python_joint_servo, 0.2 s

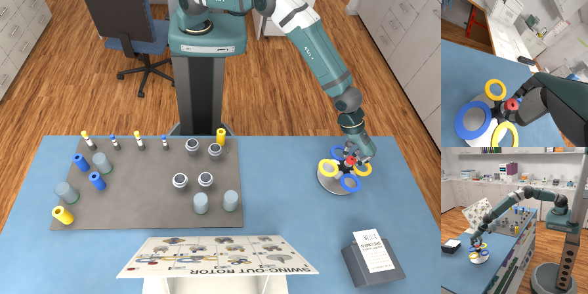R joints -44 63 60 21 -1, 589 531 133, 0 -1 -100, 71 70 -1, 13, tips 15 28 124, 15 67 125, 7 45 63. Torso joints 748. Base. Camera 1039 51 862, -56 5 -83, 2 100 4
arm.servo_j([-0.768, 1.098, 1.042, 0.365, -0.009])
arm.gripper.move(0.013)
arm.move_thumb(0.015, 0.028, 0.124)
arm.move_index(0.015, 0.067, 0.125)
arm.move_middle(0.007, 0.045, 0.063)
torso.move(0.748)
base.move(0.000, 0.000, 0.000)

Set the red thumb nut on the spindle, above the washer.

arm.servo_j([-0.768, 1.101, 1.039, 0.365, -0.009])
arm.gripper.move(0.000)
arm.move_thumb(0.016, 0.040, 0.121)
arm.move_index(0.017, 0.056, 0.122)
